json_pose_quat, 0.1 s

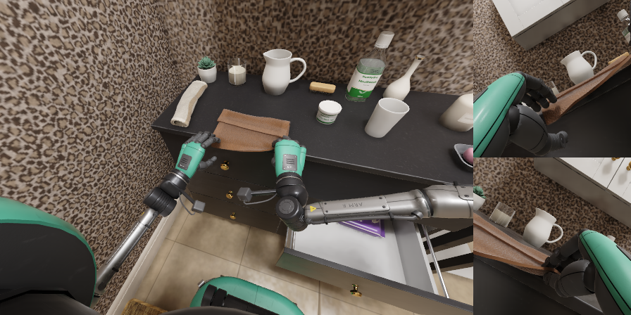R 520 41 865, 75 22 -63, 63 5 77, 0, tips 14 42 124, 24 54 127, 3 52 126, -12 45 121, -28 49 110. L 485 231 840, 82 -21 -53, -54 4 -84, 46, tips 15 -16 124, 21 -78 125, 4 -77 125, -13 -78 121, -28 -80 109. Base. Head 18 42. Camera 144 26 1265, 60 23 -77, 31 -95 -5
{"right": {"position": [0.520, 0.041, 0.865], "rotation": [0.237, 0.585, 0.686, 0.361], "gripper": 0.000, "thumb": [0.014, 0.042, 0.124], "index": [0.024, 0.054, 0.127], "middle": [0.003, 0.052, 0.126], "ring": [-0.012, 0.045, 0.121], "little": [-0.028, 0.049, 0.110]}, "left": {"position": [0.485, 0.231, 0.840], "rotation": [0.277, -0.569, 0.665, -0.397], "gripper": 0.046, "thumb": [0.015, -0.016, 0.124], "index": [0.021, -0.078, 0.125], "middle": [0.004, -0.077, 0.125], "ring": [-0.013, -0.078, 0.121], "little": [-0.028, -0.080, 0.109]}, "base": [0.000, 0.000, 0.000], "head": [0.315, 0.732]}

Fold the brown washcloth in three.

{"right": {"position": [0.521, 0.041, 0.864], "rotation": [0.237, 0.586, 0.686, 0.360], "thumb": [0.019, 0.072, 0.109], "index": [0.020, 0.034, 0.118], "middle": [0.004, 0.042, 0.121], "ring": [-0.011, 0.044, 0.120]}, "left": {"position": [0.492, 0.230, 0.837], "rotation": [0.292, -0.557, 0.660, -0.411], "gripper": 0.045, "little": [-0.028, -0.079, 0.109]}}
